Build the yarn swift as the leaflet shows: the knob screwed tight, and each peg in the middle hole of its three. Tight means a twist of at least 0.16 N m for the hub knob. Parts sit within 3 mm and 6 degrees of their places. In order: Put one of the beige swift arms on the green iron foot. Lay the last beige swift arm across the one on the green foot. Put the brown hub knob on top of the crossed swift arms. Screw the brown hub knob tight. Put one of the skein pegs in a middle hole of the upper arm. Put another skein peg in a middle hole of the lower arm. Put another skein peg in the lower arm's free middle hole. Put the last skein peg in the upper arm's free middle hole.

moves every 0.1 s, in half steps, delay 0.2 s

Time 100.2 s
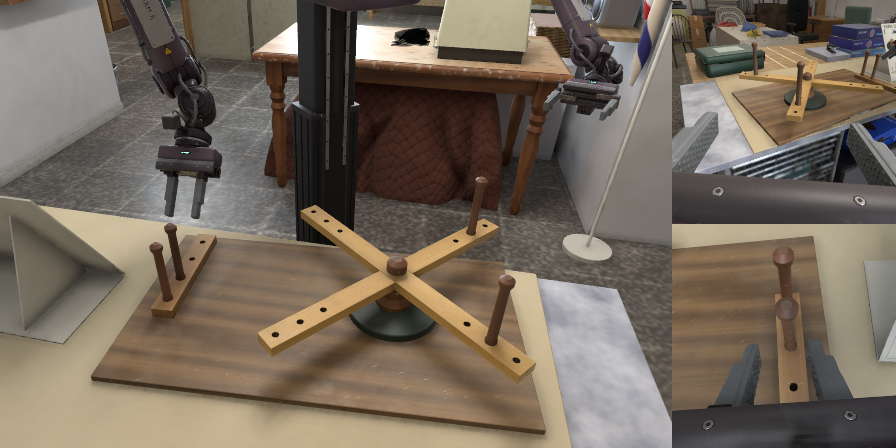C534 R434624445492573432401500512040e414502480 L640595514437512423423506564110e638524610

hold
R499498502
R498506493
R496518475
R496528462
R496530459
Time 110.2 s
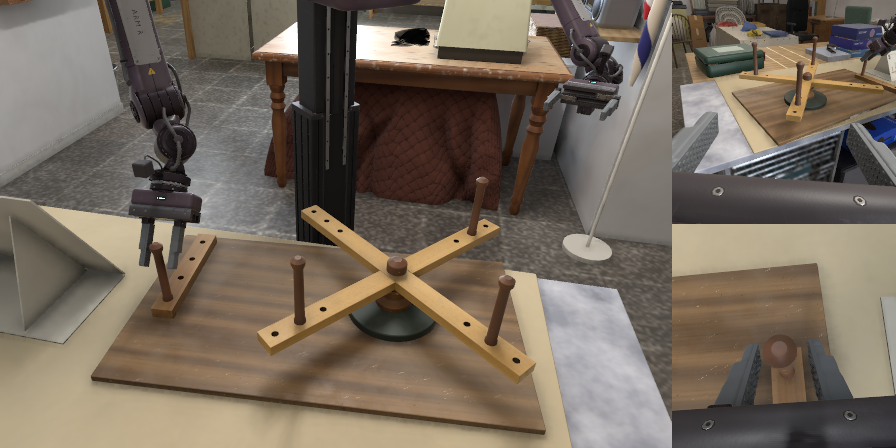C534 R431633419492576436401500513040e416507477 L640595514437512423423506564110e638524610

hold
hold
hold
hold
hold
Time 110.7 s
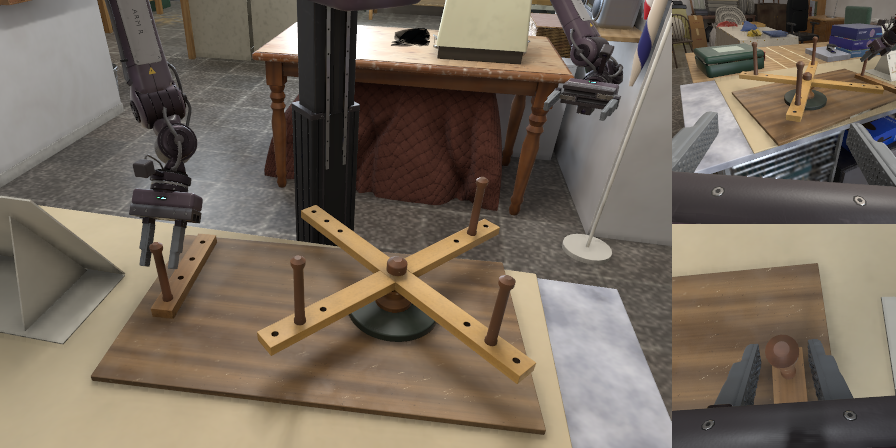C534 R431633419492576436401500513029e416507477 L640595514437512423423506564110e638524610

hold
hold
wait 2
R498468503
R500438503500498500500
R511432508500490500500
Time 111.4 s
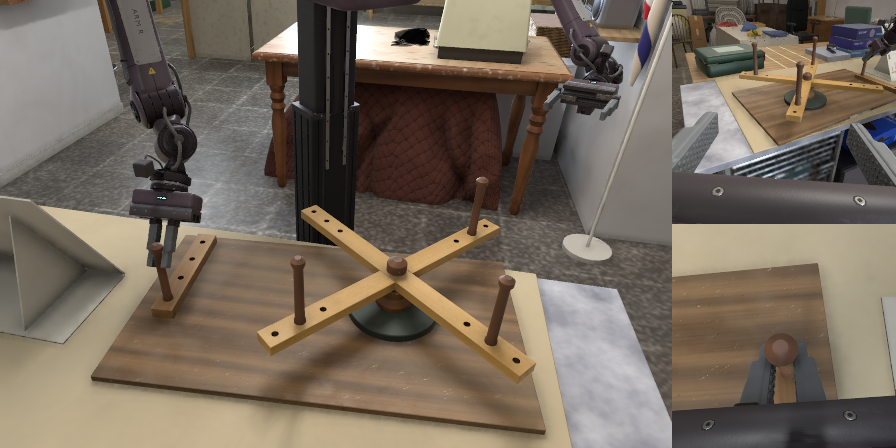C534 R431631419492576436401500513014e415505478 L640595514437512423423506564110e638524610

R524442515500480500500
R540458520500472500500
R552474524500466500500
R562482531498462499500
R566484535500462497500
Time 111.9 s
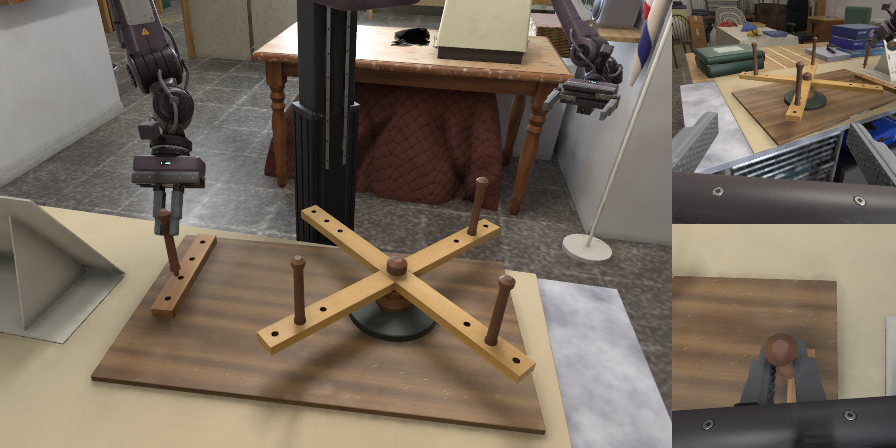C534 R440617423505576436400499492014e411494486 L640595514437512423423506564110e638524610

R564486535500464500500
R560486533500464500500e498492506
R558488533500462500500e497498510
R558488533500462500500
R558488533501464498500
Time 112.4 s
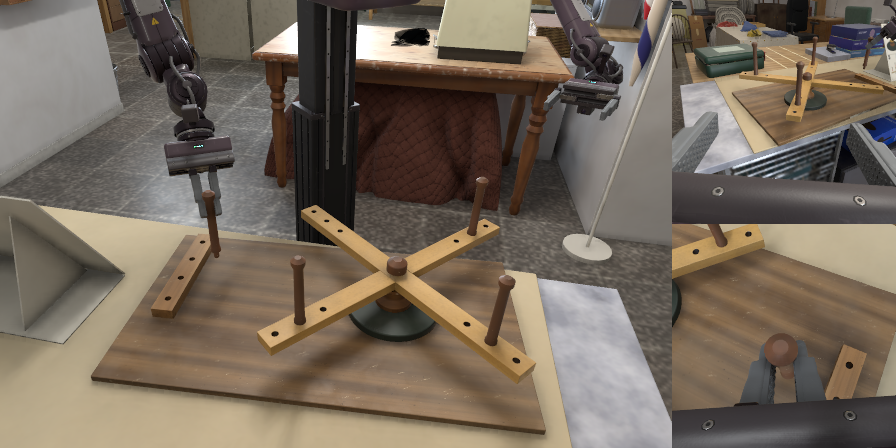C534 R458613432527576442410500457014e410491488 L640595514437512423423506564110e638524610

R558488533501464498500
R556488535500464500500
R555488534500464500500
R556488535500462500500
R556488535500462500500
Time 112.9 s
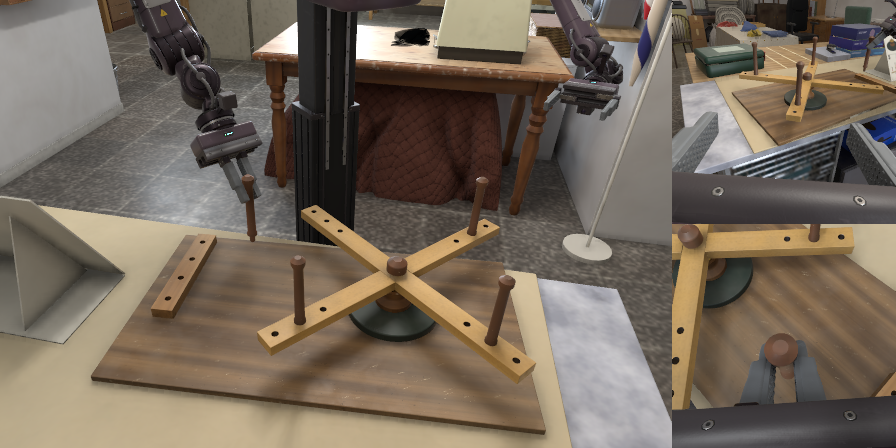C534 R474610441546576455430500429014e411490489 L640595514437512423423506564110e638525610

R557488538501464498500
R558488539501464498500
R564488541500462500500
R567490540500462500500
R563494540500464500500
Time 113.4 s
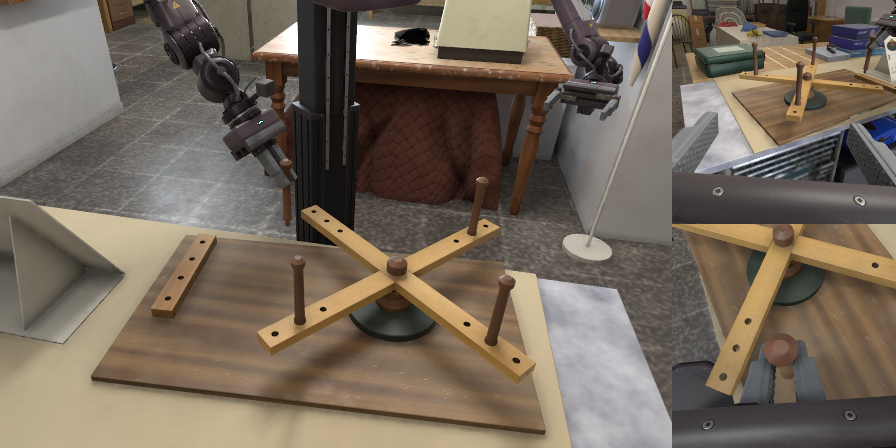C534 R490607452559576474460500408014e411491487 L640595514437512423423506564110e638524610

R552498534500464500500
R541504528500464500500
R531508526501464498500
R518512519501466498500
R510514513500470500500
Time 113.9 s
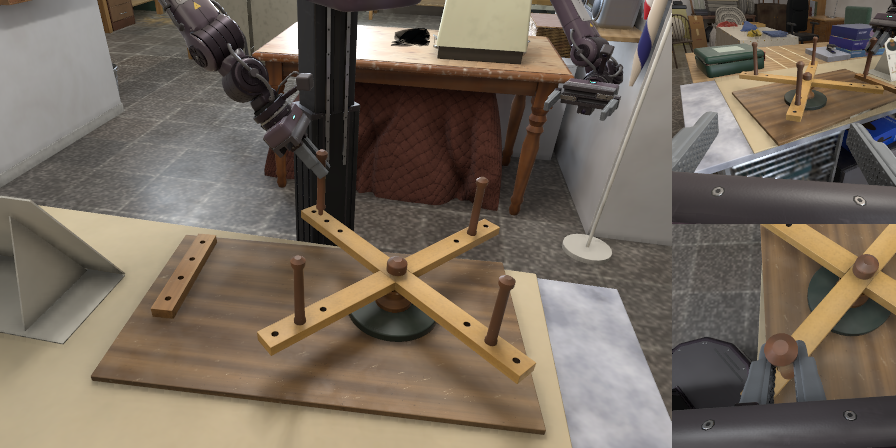C534 R504607461565576496494500400014e413497482 L640595514437512423423506564110e638524610

R504514508500478500500
R501514506500484500500
hold
R499502502500498500500
hold
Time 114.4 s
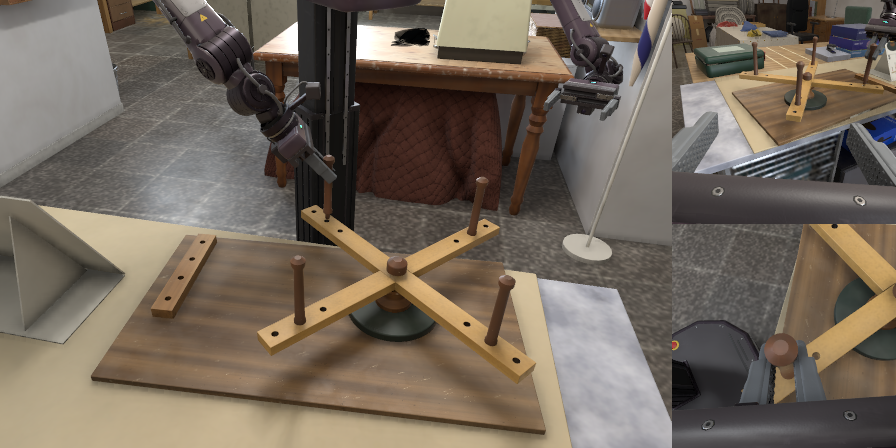C534 R506611462564576509513500401014e415502478 L640595514437512423423506564110e638524610

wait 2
R497500500
R494504501
R494508501
R497510500
R499510502
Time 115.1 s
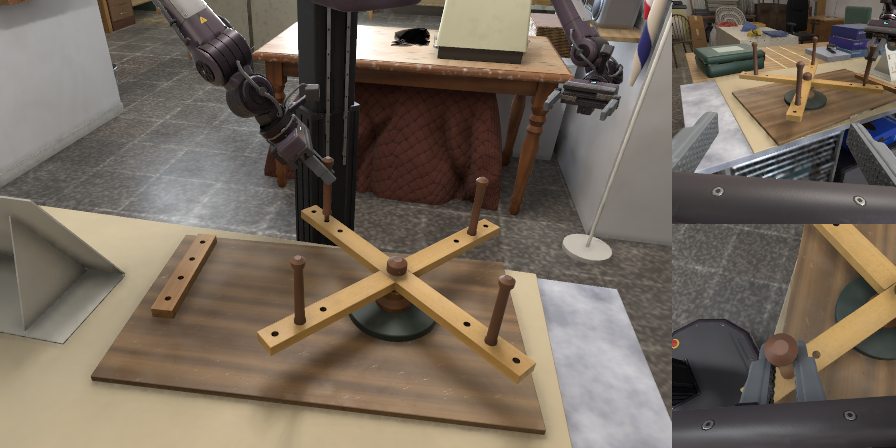C534 R506612462564576509513500401014e415502478 L640595514437512423423506564110e638524610

R499510502
R499510502
R499510502
R499510502
hold
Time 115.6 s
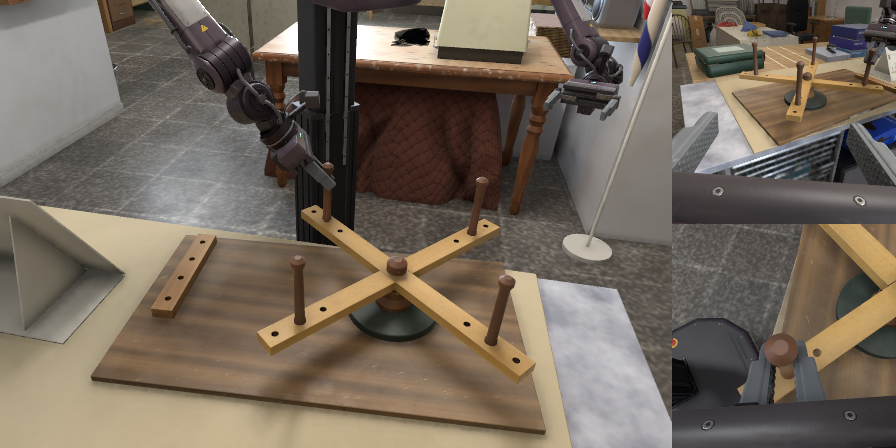C534 R506615462564576509513500401014e416504477 L640595514437512423423506564110e638524610

R498502503
hold
R499500502
R499500502500500500526
hold
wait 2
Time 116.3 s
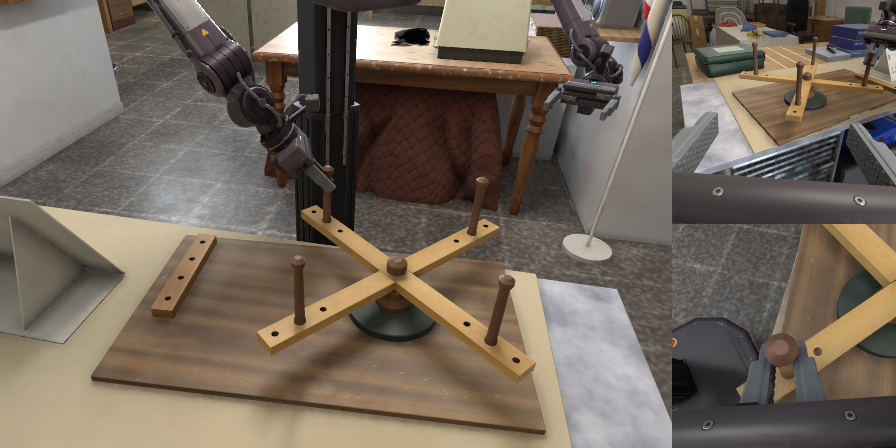C534 R506616462564576509513500401014e416505477 L640595514437512423423506564110e638524610

hold
hold
hold
hold
R486480499
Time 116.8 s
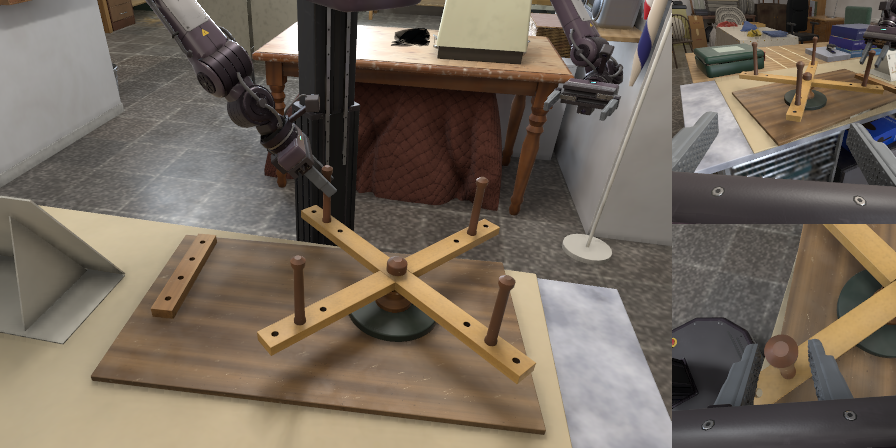C534 R506616462564576509513500401040e416505477 L640595514437512423423506564110e638524610

R470458497500500500504
R454444495
R444438495500500500515e478442549
R439438494
R440442493498500499521
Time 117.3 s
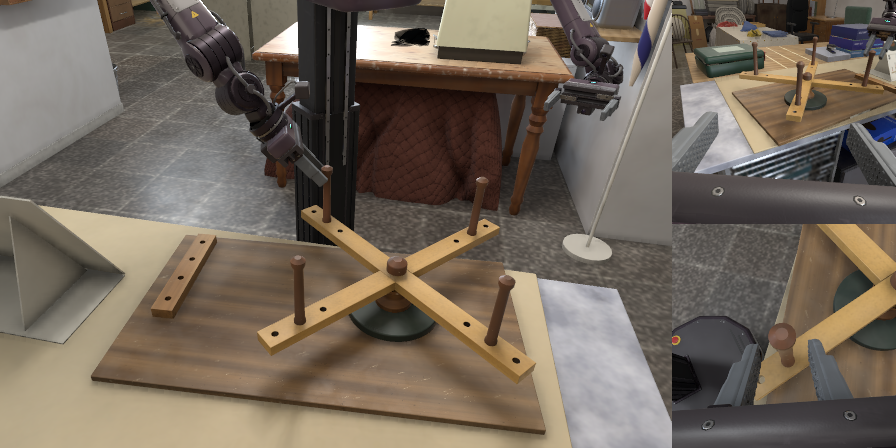C534 R498607461564576509513500401040e412493485 L640595514437512423423506564110e638524610

R444450495
R451458496500498500505
R462472497
R472482497
R486490499
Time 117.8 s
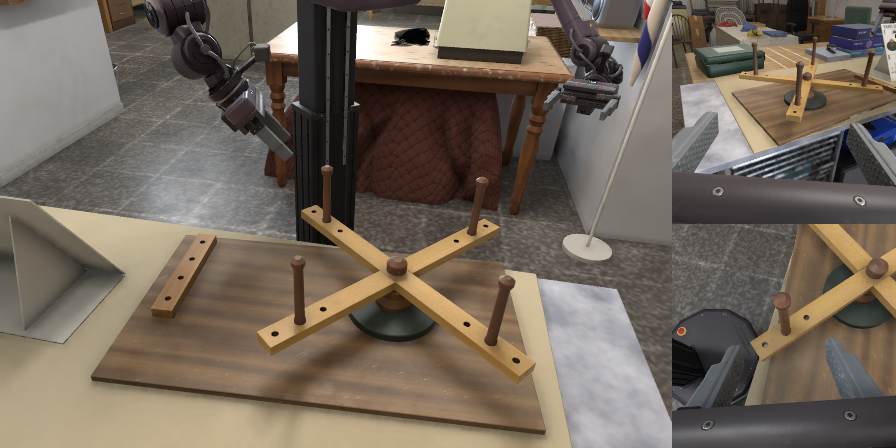C534 R483593459564577508513499401070e410480496 L640595514437512423423506564110e638524610

hold
R499498502
hold
R499500502
hold
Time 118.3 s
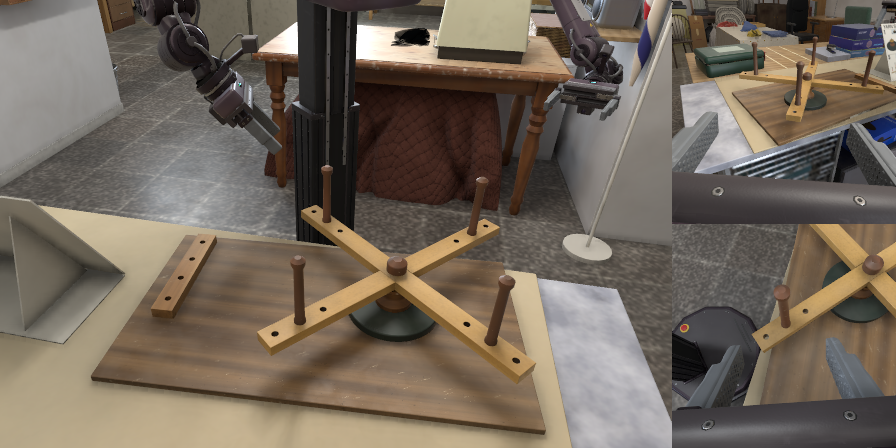C534 R481591459564576509514500401070e410479498 L640595514437512423423506564110e638524610

hold
hold
hold
hold
hold
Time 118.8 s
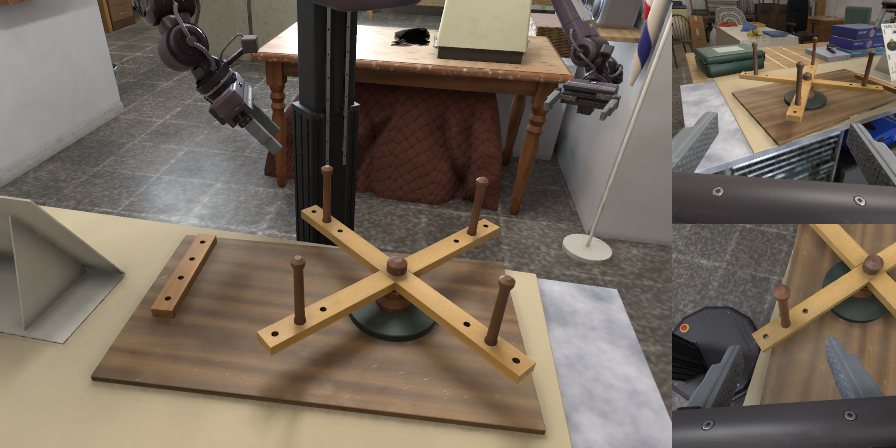C534 R481591459564576509514500401070e410479498 L640595514437512423423506564110e638524610

done
